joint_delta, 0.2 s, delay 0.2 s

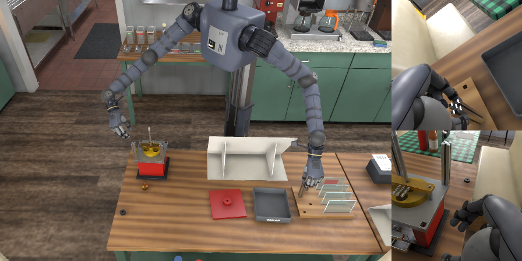R joints 45 22 -45 39 98 -63 -47, 590 -154 952, -34 39 -85, 72 69 2, 41, tips 15 19 124, 24 75 125, 6 75 125, -10 40 66, -21 39 60. L joints -50 25 43 86 60 -28 0, 133 637 897, 8 -7 -99, -67 -74 0, 7, tips 15 -31 124, 15 -62 125, 6 -44 74, -10 -40 66, -21 -39 60. Torso joints 928. Base. Camera 1126 972 2000, -51 -56 -65, -75 66 1

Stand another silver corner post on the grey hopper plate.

R500500500500500500500501t500500500i500501500m500501500r500500500l500500500 L500500500501500500500493t500491498i502513496m500500495r500500495l501500496 B500500500
